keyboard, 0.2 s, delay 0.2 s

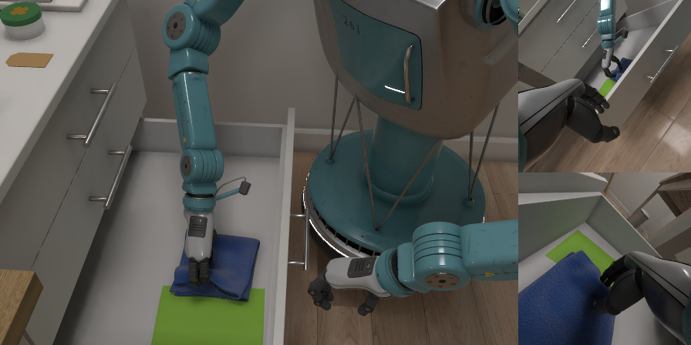R -117 897 616, 0 100 0, -16 0 -99, 37, tips 15 20 124, 21 72 125, 4 72 125. L 133 732 435, 0 100 0, 94 0 -34, 41, tips 15 -19 124, 21 -74 125, 4 -75 125. Camera 1227, 0 71 71, 100 1 0

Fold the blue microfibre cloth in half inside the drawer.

R> x13 thumb 0 1 0 index 0 -3 0 middle 0 -3 0
